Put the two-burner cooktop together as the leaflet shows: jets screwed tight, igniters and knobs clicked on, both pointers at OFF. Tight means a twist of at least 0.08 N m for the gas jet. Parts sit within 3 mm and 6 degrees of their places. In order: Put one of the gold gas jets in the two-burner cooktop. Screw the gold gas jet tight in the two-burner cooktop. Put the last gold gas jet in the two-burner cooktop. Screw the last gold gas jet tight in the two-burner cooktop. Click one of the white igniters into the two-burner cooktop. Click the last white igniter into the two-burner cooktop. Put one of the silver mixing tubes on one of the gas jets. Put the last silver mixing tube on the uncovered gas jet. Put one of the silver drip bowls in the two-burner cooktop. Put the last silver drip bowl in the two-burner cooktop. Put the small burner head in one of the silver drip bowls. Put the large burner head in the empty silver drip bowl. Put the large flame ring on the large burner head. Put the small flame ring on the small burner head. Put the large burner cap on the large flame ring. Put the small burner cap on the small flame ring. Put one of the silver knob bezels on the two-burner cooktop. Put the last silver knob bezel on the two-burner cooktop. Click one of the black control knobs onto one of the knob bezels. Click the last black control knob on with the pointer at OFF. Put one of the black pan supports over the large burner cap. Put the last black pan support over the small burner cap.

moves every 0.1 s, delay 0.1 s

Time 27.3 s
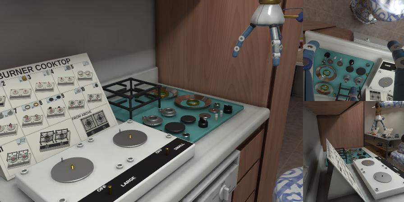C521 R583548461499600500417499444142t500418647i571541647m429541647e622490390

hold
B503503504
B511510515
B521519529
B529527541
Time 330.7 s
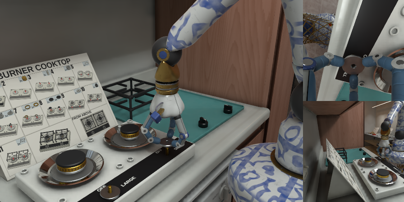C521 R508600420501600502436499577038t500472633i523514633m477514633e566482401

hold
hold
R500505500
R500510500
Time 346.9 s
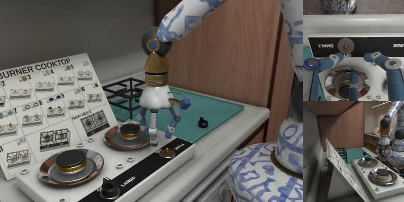C521 R504594423499600500405499468047t500468647i527516647m473516647e568482405

R531506547
R531506546
R531505545
R530504545
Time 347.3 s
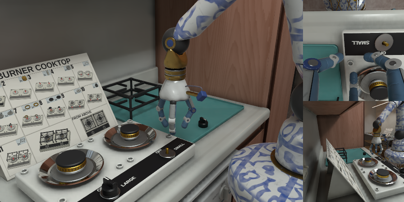C521 R517596443499600500405499468047t500468647i527516647m473516647e572481410

R530504544501501500500e499501509
R529505544
R529506544
R530505545
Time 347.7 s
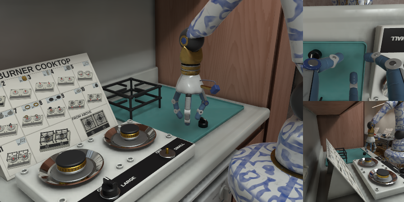C521 R530599463499600500405499469047t500468647i527516647m473516647e571481415

R530505545
R529507543
R525509537
R516512523
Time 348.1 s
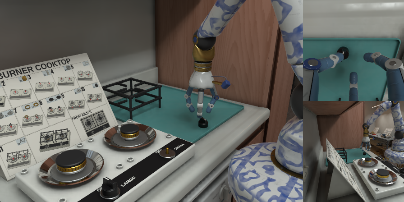C521 R542602481499600500405499469047t500468647i527516647m473516647e568484425

R506514509
R501510502
hold
R500500499500501500500
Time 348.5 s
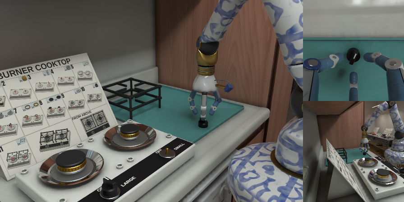C521 R544606484499600501405499469047t500468647i527516647m473516647e566486428

hold
R499501500
R499506500
R500511500
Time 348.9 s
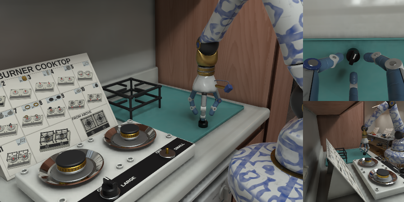C521 R544607484499600501405499470047t500468647i527516647m473516647e566486428

R500515500
R501516500
R501514500
R501511499
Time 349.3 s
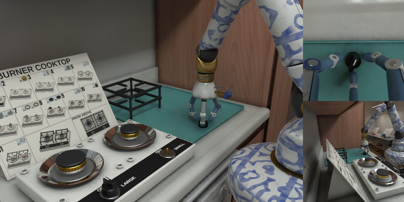C521 R544613484499600501405499470047t500468647i527516647m473516647e563489432

hold
R500501500
hold
Rt500506500i496497500m505497500
hold
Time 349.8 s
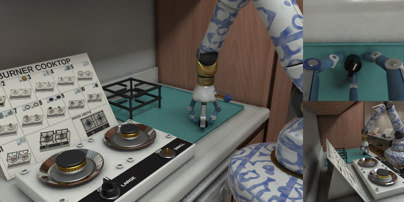C521 R544615483499600501405499470047t500469647i527516647m473516647e563489432

Rt500506500i496497500m505497500
Rt500506500i496498500m505497500
Rt500506500i496498500m505497500
Rt500501499i496498500m503498499
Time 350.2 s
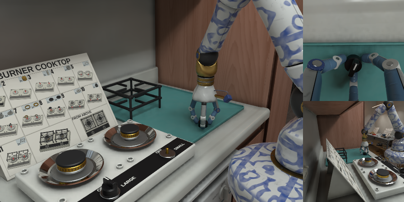C521 R544615483499600501405499470033t500476647i522513647m479513647e563489432

Rt500502499i499500500
Rt500506498i496497498m506495497
Rt500510497i492495496m510493495
Rt500509497
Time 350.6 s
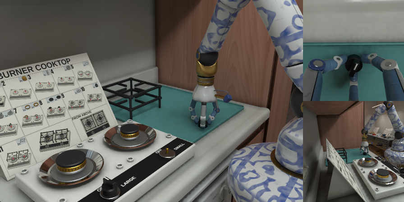C521 R544615483499600501405499470031t500477647i521512647m480512647e563489432

hold
R500498500t500506498i495497498m507495497
R500494500
R498488495500502500500
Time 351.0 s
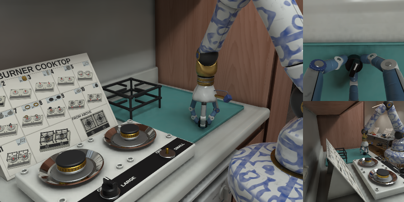C521 R544614483499600501405499470031t500478647i521512646m480512647e563489432

R494482488500507500500
R488481477500518500500
R481484466500532500500
R477488462500540500500t500507497i493496497m508494497e500493468
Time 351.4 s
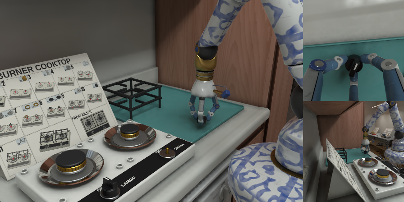C521 R540607476499600501401499490031t500478647i521512646m480512647e566485422

R478490463499544500500t500508497i492496497
R480491465499545500500m509493497
R482492468499545500500m509493496
R482492469499545500500i492495497
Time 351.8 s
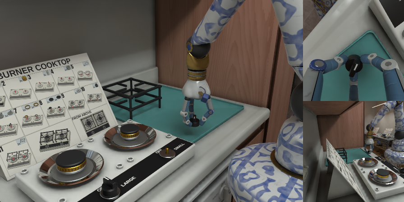C521 R531603461500600502415499552030t500478647i521512646m480512647e567482411

R482493470499545500500
R483492471500546500500
R483492472500545500500e502498483
R483492471499545501500e501499483
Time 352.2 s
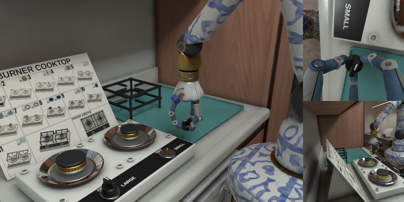C521 R524599448501600502467499594030t500478647i521512646m480512647e568481403

R482492469499545501500
R482492468500545500500
R481492464500545500500
R479492462500543500500
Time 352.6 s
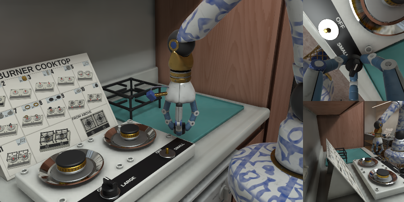C521 R517596434502600501533499594030t500478647i521512646m480512647e569481396

R477493461499539500500
R481499469499527501500
R490509483500513500500
R497512494
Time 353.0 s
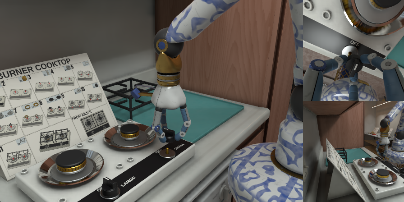C521 R509595419501600500573499568030t500478647i521512646m480512647e566483388

Rt500507497i493497497m508494496
Rt500506498i494497498m507495497
R501500500499500501500m506495497
R500500500
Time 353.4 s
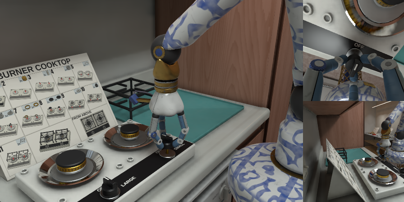C521 R509597418502600500574499567030t500478647i521512646m480512647e565484388

hold
R500500501500501500500
R501501501500504500500
R501503502500505500500
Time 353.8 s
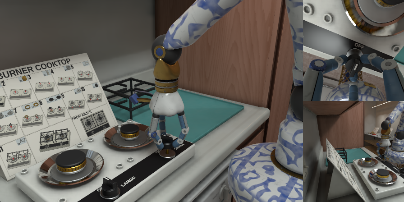C521 R509598418501600499575500566031t500478647i521512646m480512647e565484388

R501505501
R500505501
R500505500
R500503500
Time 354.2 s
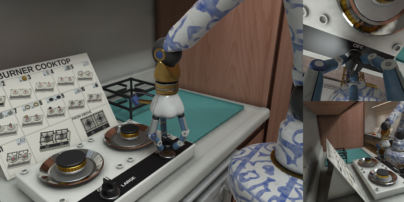C521 R509600419501600499577500563031t500478647i521512646m480512647e563485388

R500502501
hold
hold
R500504500t500507497i493496497m509495497
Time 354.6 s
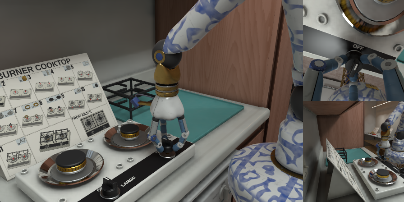C521 R509600419501600499577500563031t500478647i521512646m479512647e563485388

R500508500t500508497i492495497m510494496
R500509501i492495496
R500507501
R500504501t500509497i492495497m511493496
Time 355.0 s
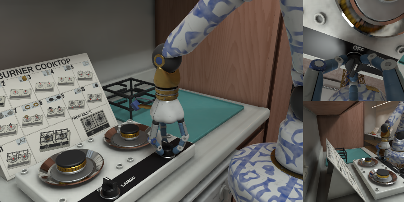C521 R509603419501600499577500563030t500478647i520512646m479512647e561486387

Rt500510496i491494496m512493495
Rt500511496i490494496m514492495
Ri489493495m514492494
Rt500510496i491494496m512493495
R500501501t500508497i493495497m510495496
R500499500t500506497i495497498m508496497
R500499501t500505498i496497499m507497498
Ri497498499m506497498
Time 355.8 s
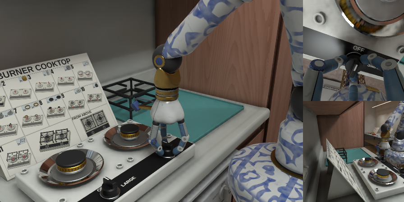C521 R509603419501600499577500563031t500478647i521512646m479512647e561486387

Rt500504499m505497499
Ri498498500
Rt500504499m504498499
R500498500i498499500
R500497500
Rt500504499i498499499
hold
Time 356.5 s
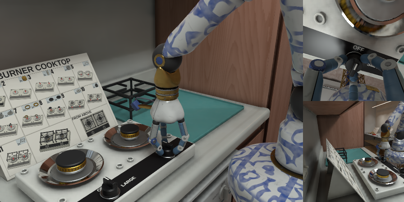C521 R509603419501600499577499563032t500477647i521512647m479512648e562485387

hold
R500498501t500502499i499499499m502499499
R499497501t500500499i500500501m500499500
Rt500499500i501501500m499500500
R500496501i501500500
R500488504t500499500i501501500m500501499e506498499
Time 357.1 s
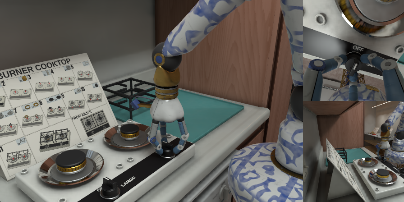C521 R509602419501600499577500563034t500476647i522513647m477513648e562485387

R498481510500498500500t500498500i502501500m500501499
R493483526501492500500t500492500i507504500m495504499
R488488544501485500500t500488499i511506500m490505499
R487493552501480500500t500485499i514508499m487507499
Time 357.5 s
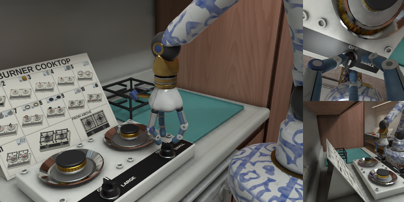C521 R507595427501600500572499569043t500471647i526515647m474515647e561485391

R488495553501477501500t500484500i515509500m486508500
R489495551501475501500t500483500i516509500m485509500
R488493550502473502500t500483500i516509500m485509500
R487492550502471502500t500483500i516509500m484509500
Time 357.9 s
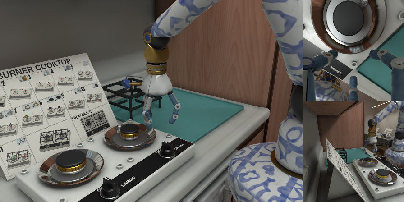C521 R501592450500600501543499590084t500450647i544525647m458525647e552489401

R487492551503469501500t500483500i516509500m484509500
R486493551503468501500t500485500i516509500m484509500
R486494551503468501500t500483499i515509499m485509499
R487493552503469501500t500487499m489506499
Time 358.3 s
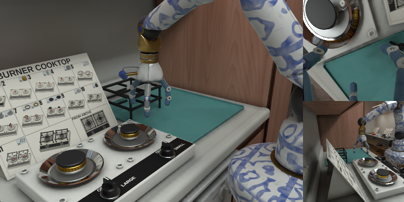C521 R494589473498600504497496600129t500429647i564537647m438536647e544495415

R487492552503469501500t500492500
R487492551503470501500t500497500m498501500
R487492551503471501500
R487492552503474501500
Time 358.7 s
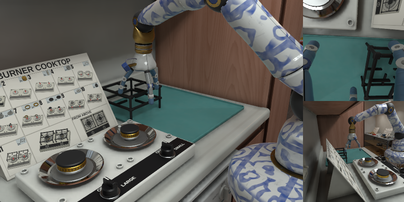C521 R488586495496600505453493588142t500418647i571541646m429541646e540505432

R487493553503477501500
R487495550503481501500
R488498544503484501500
R492504530502490501500
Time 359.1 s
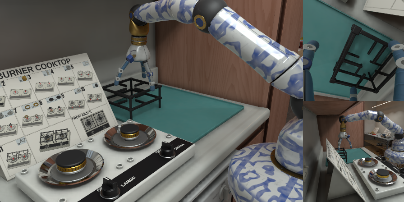C521 R482583517494600507427491568142t500418646i571541646m429541647e538524452

R495509516
R497507506501499501500
R498503502
hold
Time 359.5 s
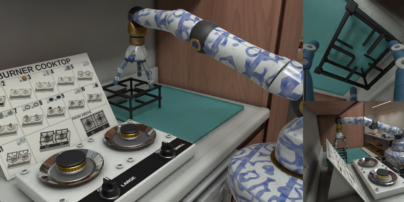C521 R481586524492599508423489563142t500418646i571541646m429541647e538532457

hold
R499506499500502500500
R498512499500504500500
R498514499500504500500
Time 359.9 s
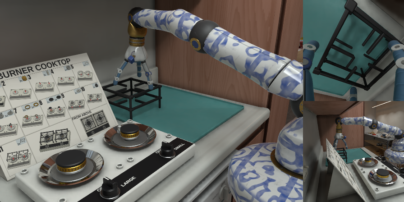C521 R480588524492599508424489565142t500418646i571541646m429541647e538532456

R498515499
R499513499
R499509500
R500505501
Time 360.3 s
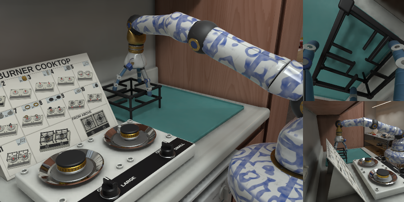C521 R480594523493599508426489567142t500418646i571541646m429541647e537532456

hold
hold
Rt500503500i497498500m502499500
Rt500509500i492495500m507496500
Rt500512500i490494500m510494500
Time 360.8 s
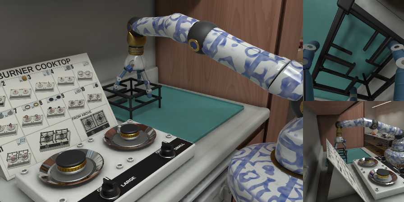C521 R479594524493599508426489566140t500422647i567539647m432539647e537532456

Rt500511500i490494500m510495500
Rt500508500i490494500m509495500
Rt500498500i490494500m510494500
Rt500493500i490493500m509493500
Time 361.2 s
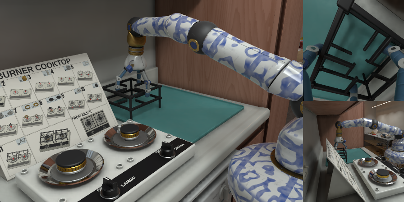C521 R479594524492599508426489567120t500429646i556534646m443534647e537532456

Ri490492500m510493500
Ri490492500m510493500
Rt500504501i499498500m500499500
Rt500518502i488492500m511492500
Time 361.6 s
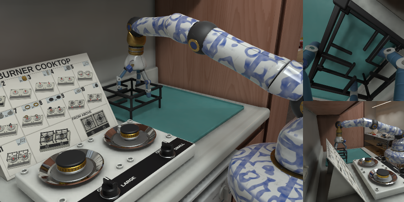C521 R479594524493599508426489567112t500422646i549530646m451530647e537532456

Rt500530502i475484497m525484497
Rt500537501i465477492m535478492
hold
Rm523478493
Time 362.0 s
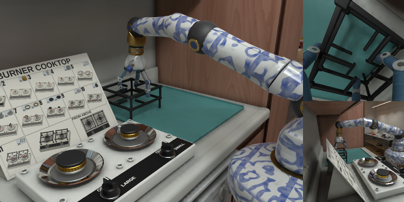C521 R480594524493599508426489566092t500427646i533530646m468530646e537532456

Ri481478493
hold
R500497500
R501493499
R502489498
R503486498
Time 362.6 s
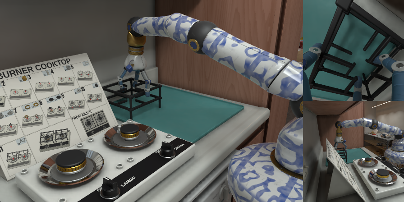C521 R480593523493599508426489567092t500428646i532532646m468532646e537531455

R503484498t500532501m516477494
R503485498
R502490498i484477494m515478495
Rt500531502i485478495
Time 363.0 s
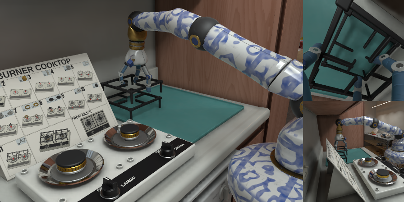C521 R481588523493599508426489567091t500428645i532532646m468531646e538528455

R500497500t500530502m514479495
Ri486479495m513479495
R501497499t500529502i487479495m512480496
R504491494
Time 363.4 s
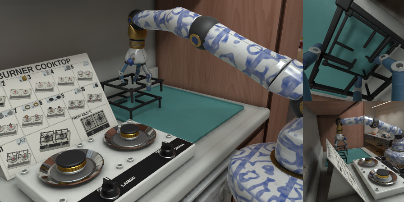C521 R481588522493599508426490567092t500428645i532532646m468532646e538528454

R510485486t500528502e501469478
R520486472501500501500
R528491461
R532496453
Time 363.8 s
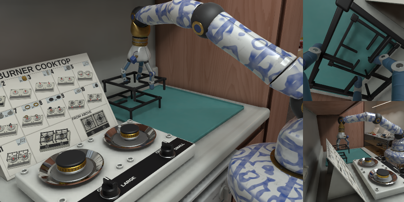C521 R487584514492599509426488566092t500428645i532532646m468532646e541509440

R531498452
R525499450
R519497447
R506496446i488480496m511480496
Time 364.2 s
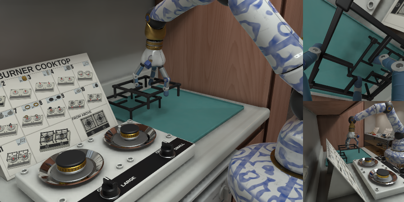C521 R499585493491599509426487566092t500428645i532532646m468531646e552492423

R494496447
R483498449500499499500
R476498452
R472498454500500500500t500527502i489480496m510481496
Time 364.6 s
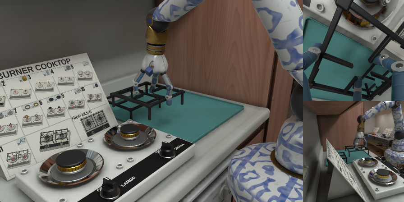C521 R495584471492599509426488566091t500428645i532532646m468531646e555488413

R470497455m510481497
R471496455t500527503e491503481
R472496454500499501500
R470497454
